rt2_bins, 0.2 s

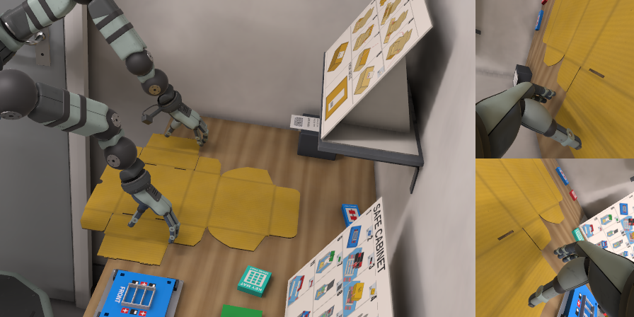R 574 -133 830, -11 -9 -99, 99 -3 -11, 81, tips 13 -10 103, 18 86 105, 3 88 105, -10 88 102. L 575 270 828, -7 30 -95, -100 0 8, 81, tips 13 11 103, 18 -86 105, 4 -90 105, -11 -90 102. Base. Camera 803 -1305 1812, -4 84 -54, 99 11 10

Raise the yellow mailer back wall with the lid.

0 135 128 132 153 137 119 46 128 133 128 128 122 128 128 122 128 128 122 128 118 111 129 121 122 120 0 128 128 128 128 128 128 128 128 128 128 128 128 128 128 128
